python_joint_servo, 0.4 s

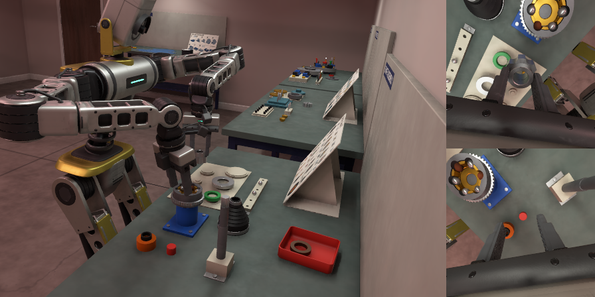R joints 95 70 -96 121 -86 75 -13, 387 -242 202, 10 21 -97, 89 -45 0, 50. L joints 104 15 -101 111 -80 78 23, 340 -4 209, 0 0 -100, -94 -34 0, 35. Torso joints 411. Base. Camera 745 -1009 632, -29 89 -35, 94 33 7
right.servo_j([1.662, 1.228, -1.676, 2.118, -1.502, 1.309, -0.220])
right.gripper.move(0.050)
left.servo_j([1.809, 0.265, -1.761, 1.929, -1.401, 1.370, 0.400])
left.gripper.move(0.035)
torso.move(0.411)
base.move(0.000, 0.000, 0.000)

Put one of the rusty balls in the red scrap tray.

right.servo_j([1.666, 0.856, -1.689, 2.091, -1.528, 1.377, -0.085])
left.servo_j([1.874, 0.545, -1.767, 2.123, -1.369, 1.408, 0.310])
left.gripper.move(0.025)
